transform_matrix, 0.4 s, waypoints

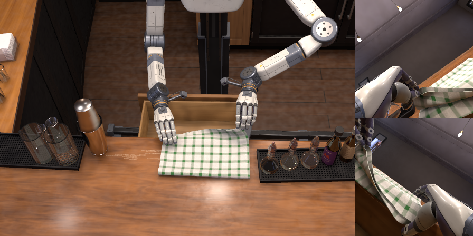R 665 -144 1043, 76 21 -61, 59 16 79, 90, tips 15 -6 124, 21 99 125, 4 99 125, -13 100 122, -27 96 106. L 647 108 1122, 82 -12 -56, -55 9 -83, 0, tips 14 -38 126, 20 -52 126, 2 -51 127, -13 -47 122, -27 -49 109. Base. Camera 1639 40 2453, -61 -10 -79, -7 100 -7
right matrix: -0.266 0.592 0.761 0.665 0.964 0.162 0.211 -0.144 0.001 0.789 -0.614 1.043; gripper: 0.090; thumb: 0.015 -0.006 0.124; index: 0.021 0.099 0.125; middle: 0.004 0.099 0.125; ring: -0.013 0.100 0.122; little: -0.027 0.096 0.106
left matrix: -0.152 -0.551 0.821 0.647 -0.988 0.088 -0.123 0.108 -0.004 -0.830 -0.558 1.122; gripper: 0.000; thumb: 0.014 -0.038 0.126; index: 0.020 -0.052 0.126; middle: 0.002 -0.051 0.127; ring: -0.013 -0.047 0.122; little: -0.027 -0.049 0.109
base: 0.000 0.000 0.000

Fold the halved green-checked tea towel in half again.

right matrix: -0.266 0.592 0.760 0.651 0.964 0.162 0.211 -0.144 0.002 0.789 -0.614 1.059; ring: -0.013 0.099 0.122; little: -0.028 0.099 0.105
left matrix: -0.153 -0.552 0.820 0.647 -0.988 0.090 -0.124 0.108 -0.005 -0.829 -0.559 1.122; thumb: 0.019 -0.075 0.108; index: 0.020 -0.033 0.117; middle: 0.005 -0.038 0.120
